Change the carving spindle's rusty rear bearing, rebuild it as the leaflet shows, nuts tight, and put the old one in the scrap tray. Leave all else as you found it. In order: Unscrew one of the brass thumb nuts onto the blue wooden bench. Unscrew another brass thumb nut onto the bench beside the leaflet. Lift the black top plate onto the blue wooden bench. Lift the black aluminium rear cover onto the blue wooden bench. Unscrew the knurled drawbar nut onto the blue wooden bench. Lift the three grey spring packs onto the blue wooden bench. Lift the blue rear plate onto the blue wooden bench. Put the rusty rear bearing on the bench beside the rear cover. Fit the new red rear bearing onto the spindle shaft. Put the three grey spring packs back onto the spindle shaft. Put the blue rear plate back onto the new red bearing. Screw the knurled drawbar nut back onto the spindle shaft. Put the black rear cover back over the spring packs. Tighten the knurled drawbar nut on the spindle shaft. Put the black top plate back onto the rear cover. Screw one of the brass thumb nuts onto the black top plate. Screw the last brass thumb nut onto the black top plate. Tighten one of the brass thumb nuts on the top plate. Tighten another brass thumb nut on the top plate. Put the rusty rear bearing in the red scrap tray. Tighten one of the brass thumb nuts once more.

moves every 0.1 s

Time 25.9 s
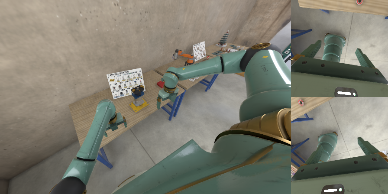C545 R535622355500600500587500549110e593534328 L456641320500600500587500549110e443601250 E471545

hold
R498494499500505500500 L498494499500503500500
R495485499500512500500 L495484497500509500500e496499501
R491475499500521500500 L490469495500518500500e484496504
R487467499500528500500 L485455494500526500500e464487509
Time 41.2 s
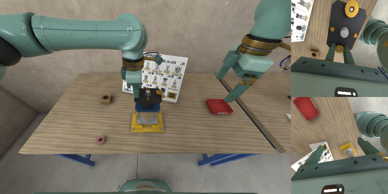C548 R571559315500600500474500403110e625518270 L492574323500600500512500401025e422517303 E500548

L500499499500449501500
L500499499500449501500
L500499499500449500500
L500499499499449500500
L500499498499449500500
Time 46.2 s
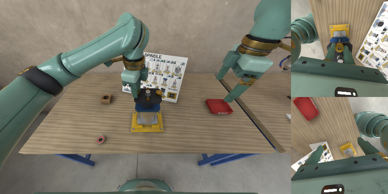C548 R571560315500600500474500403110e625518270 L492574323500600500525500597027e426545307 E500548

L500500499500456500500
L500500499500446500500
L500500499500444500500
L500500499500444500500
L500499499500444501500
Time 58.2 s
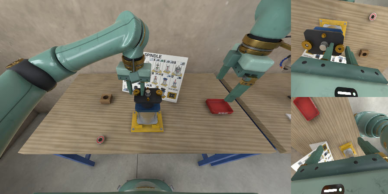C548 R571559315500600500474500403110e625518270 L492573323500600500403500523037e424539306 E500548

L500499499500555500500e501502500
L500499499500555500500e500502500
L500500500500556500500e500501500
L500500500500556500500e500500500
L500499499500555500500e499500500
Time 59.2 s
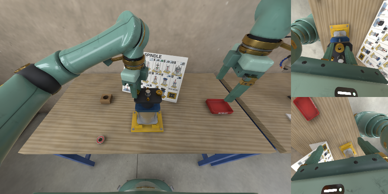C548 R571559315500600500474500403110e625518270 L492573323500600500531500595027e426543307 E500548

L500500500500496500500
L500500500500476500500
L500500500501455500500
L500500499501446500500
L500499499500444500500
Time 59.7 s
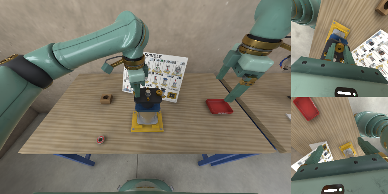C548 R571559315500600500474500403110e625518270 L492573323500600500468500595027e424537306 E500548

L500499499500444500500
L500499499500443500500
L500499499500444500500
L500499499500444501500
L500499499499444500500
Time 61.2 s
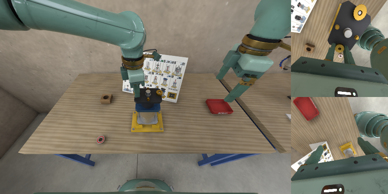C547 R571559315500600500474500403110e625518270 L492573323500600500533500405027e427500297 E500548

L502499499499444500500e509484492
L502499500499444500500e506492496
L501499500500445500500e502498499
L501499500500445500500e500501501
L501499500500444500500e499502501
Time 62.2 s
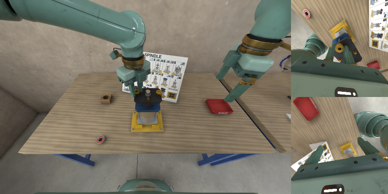C548 R571559315500600500474500403110e625518270 L492573323500600500570500572027e429495294 E500548

hold
hold
hold
L500499500500501500510
L500499500500505500500
L500499499500524500500
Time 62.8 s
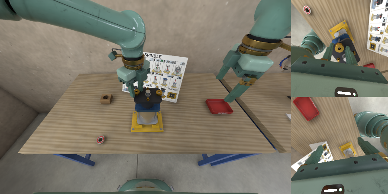C548 R571559315500600500474500403110e625518270 L492573323500600500569500573037e429495294 E500548

L500500499500544500500
L500500500500553500500
L500500500500555500500
L500500499500555500500
L499500499500555500500
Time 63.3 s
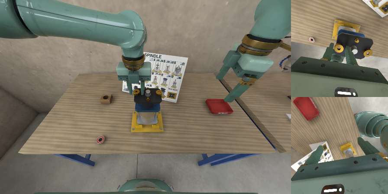C548 R571559315500600500474500403110e625518270 L492573323500600500599500487037e424506300 E500548

L499500500500556500500
L500500500500556500500
L500500499500556500500
L500500499500556500500
L500500500500556500500
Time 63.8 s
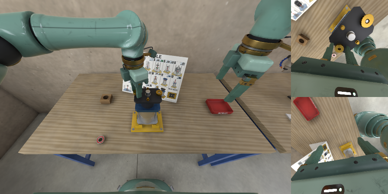C548 R571559315500600500474500403110e625518270 L492573323500600500538500408037e422518303 E500548

L500500500500555500500
L500500499500555500500
L500500499500555500500e500525504
L500500499500555500500
L500500500500556500500
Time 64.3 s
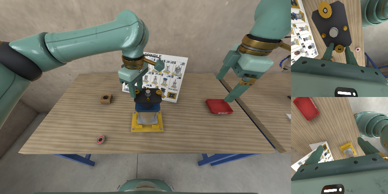C548 R571559315500600500474500403110e625518270 L492573323500600500439500421037e423530306 E500548

L500500499500555500500
L500500499500556499500
L500500499500556499500
L500500500501555500500
L500500500501555500500e501505500
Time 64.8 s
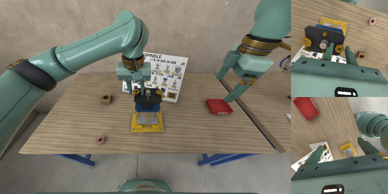C548 R571559315500600500474500403110e625518270 L492573323500600500401500513037e425540306 E500548

L500500499500555500500e500498500
L500499499500555500500e500498500
L500499499500555500500e500500500
L500499500500556500500e500500500
L500500500500556500500e499500500
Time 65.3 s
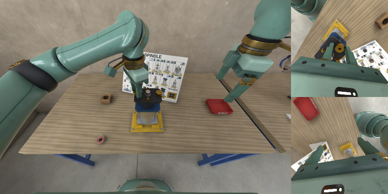C548 R571559315500600500474500403110e625518270 L492573323500600500461500592037e425540307 E500548

L500500499500555500500e500502500
L500499499500552500500
L500499499500533499500
L500500500500512500463
hold
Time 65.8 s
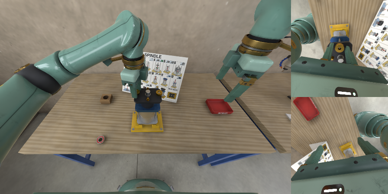C548 R571559315500600500474500403110e625518270 L492573323500600500531500595037e426543307 E500548

L500499500500496500500
L500499500500476500500
L500499499500455500500
L500499499500446500500
L500499499500444500500
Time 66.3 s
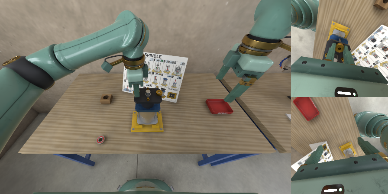C548 R571559315500600500474500403110e625518270 L492573323500600500477500597025e424536306 E500548

L500499499500444500500
L500499499500444500500
L500499499500444500500
L500499499500444500500
L500499499500444500500
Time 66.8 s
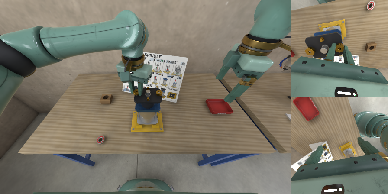C548 R571559315500600500474500403110e625518270 L492573323500600500404500529025e422524305 E500548

L500499498499444500500
L501499498499444500500
L501499498500445500500
L501499498500445500500
L501499498499445500500
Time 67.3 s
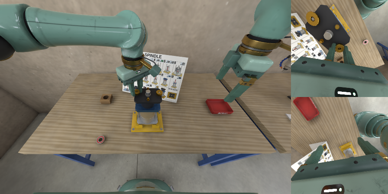C548 R571559315500600500474500403110e625518270 L492573323500600501427500431025e423512302 E500548

L501499499499444500500
L502499499499444500500
L502499499500444500500
L502499499500445500500
L502499499499445500500e512478490
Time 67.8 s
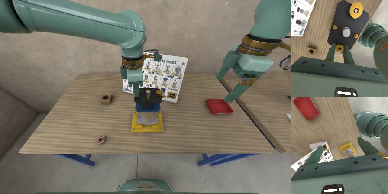C547 R571559315500600500474500403110e625518270 L492573323500600500524500403025e426500297 E500548

L502499499500445500500e510482491
L502499499500445500500e505492496
L502499500500444500500e502498499
L501499500500445500500e501500500
L501499500500445500500e501498499
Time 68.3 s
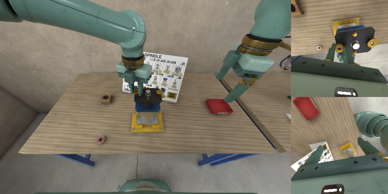C547 R571559315500600500474500403110e625518270 L492573323500600500596500471025e429495295 E500548

L501499500500444500500e502498499
L501499500500444500500e501498499
L501499500500444500500e498502501
L501498500500449500500e499500500
L500496500500467500500
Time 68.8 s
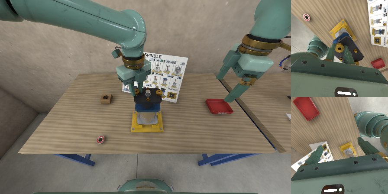C548 R571559315500600500474500403110e625518270 L492573323500600500574500567025e429495295 E500548

L500493499
hold
hold
L500499500
hold
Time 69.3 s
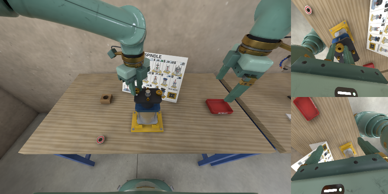C548 R571559315500600500474500403110e625518270 L492571323500600500567500574025e430494294 E500548

R498500500500500500460 L500497500
R491500501500502500460 L499490500
R481501502500504500460 L497482503
R466503504500507500464 L487481513500504500500
R454505505500509500500 L476485524500508500500
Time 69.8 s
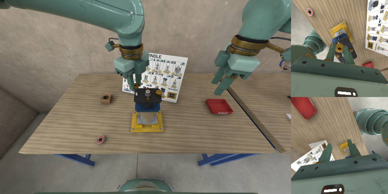C547 R563560316500600500468500405037e620518276 L490565326500600500569500573025e427492293 E500548

R449506507500510500500 L467493534500511500500
R448506507501511500500 L464502536500513500500
R448505507501511501500 L465512535501514500500
R449505506500511501500 L468522532501515500500
R449505506500511501500 L474534525501515501500
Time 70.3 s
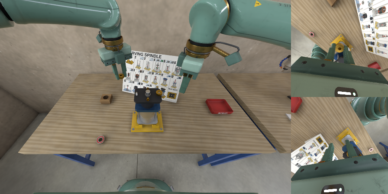C547 R535563320501600500450500414038e601518293 L472568344501600499584500554025e418503297 E500548

R450505507501510501500 L479544518501514501500
R460504505501508501500 L485549511501513500500
R471503503501506500500 L489551507500513500500
R484501502500504500500 L491551506501513500500
R493500501500502501500 L491552506501513500500
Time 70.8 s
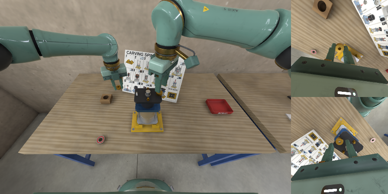C548 R517565323501600500438500421038e584519301 L464594351500600499595500531025e414521302 E500548

R497500500 L490552506501512500500
L491552505501512500500
L493553504501512500500
L495552503501513500500
L498544502501511499500
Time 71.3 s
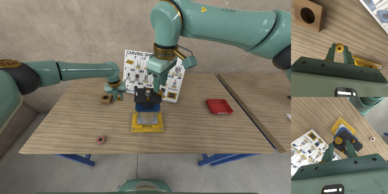C548 R516566323500600500438500422038e584519302 L459622354499600499600501508025e414541304 E500548

L500536500501509499500
L502524499501505500500e507513501
L502514499
L501506499
hold
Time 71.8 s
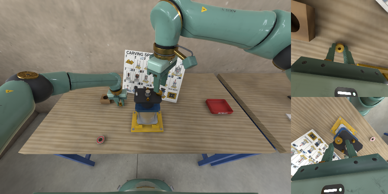C547 R516565323500600500438500422038e584519302 L459634354500600500600500500025e417548304 E500548

hold
hold
R501508501 L501500499499500500523
R502516502 L501499499
R502519501
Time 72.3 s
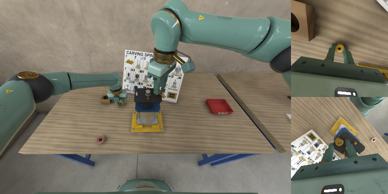C548 R516570323500600500438500421038e584521302 L459634354500600499600500500025e417548304 E500548

R501518500 L500497500
R500513500 L500489500
R500507499500500500462 L500480500
R500502499 L500473499
R500500499500497500500 L500472499
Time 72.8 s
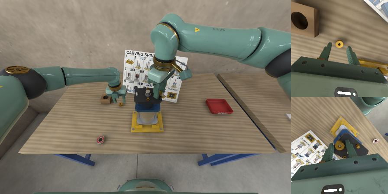C548 R516575324500600500438500421038e585525302 L459625354500600500600500500048e415543304 E500548

R500499500500479500500 L500482499
R500499500501459500500
R500499500501451500500 L500499500
R500499500500449500500
R500499500500449500500
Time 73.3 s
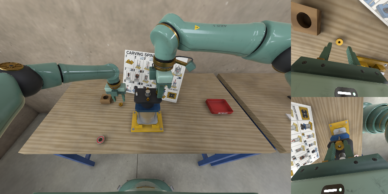C548 R516575324500600500502500400026e585521302 L459622354500600500600500500048e414541304 E500548

R500499500500449500500
R500499500500449500500e500496499
R500499500500448500500
R500499500500449500500
R500499500500449500500
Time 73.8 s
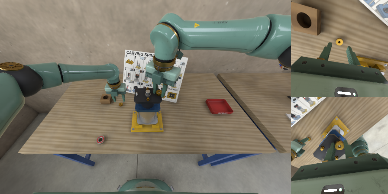C547 R516575324500600500588500453026e584517301 L459622354500600500600500500048e414541304 E500548

R500499500500449500500
R500499500500449500500
R500499500500448500500
R500499500500452500500
R500499500500470500500
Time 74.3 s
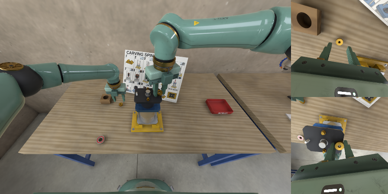C547 R516575324500600500592500540026e584514300 L459622354500600500600500500048e414541304 E500548

R500499500500490500500
hold
hold
R500499500500500500510
R500499500500504500500
R500499500500524500500
